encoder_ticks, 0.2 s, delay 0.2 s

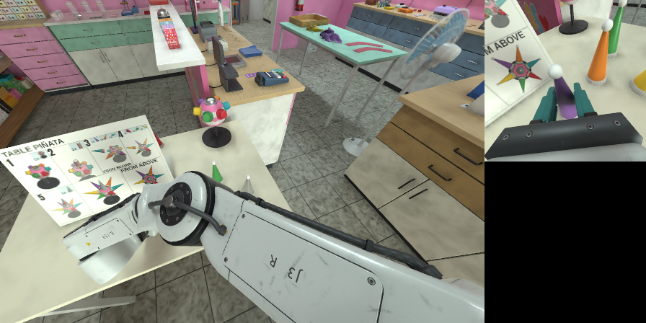R joints -28 73 -116 48 -141 89 125, 839 356 841, 75 -43 -50, -50 -87 0, 34. Torso joints 484. Base. Head -20 52. Camera 513 170 1398, 58 -21 -79, -34 -94 0
1724,2882,729,2593,449,3066,3474,34,484,0,0,2048,1821,2639

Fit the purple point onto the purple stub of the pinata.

1730,2886,730,2600,452,3065,3470,1,484,0,0,2048,1822,2637
